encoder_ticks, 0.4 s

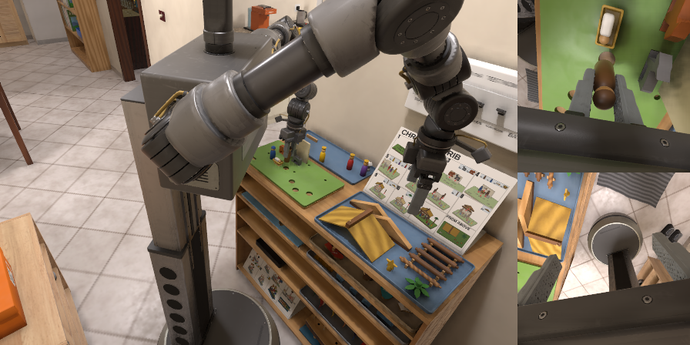R joints 133 -1 -136 98 -38 37 -165, 515 -60 410, 0 0 -100, -11 -99 0, 110. L joints 30 92 -85 122 -42 -18 71, 170 496 96, -9 -10 -99, 63 77 -13, 23. Torso joints 931. Base. Camera 295 -685 862, -17 79 -59, 97 24 4
3562,2032,499,3168,1617,2466,174,110,2387,3090,1077,3440,1574,1846,2853,23,931,0,0,2048

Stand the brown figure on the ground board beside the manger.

3563,2033,499,3170,1617,2464,175,110,2364,3055,1060,3400,1614,1836,2830,0,931,0,0,2048
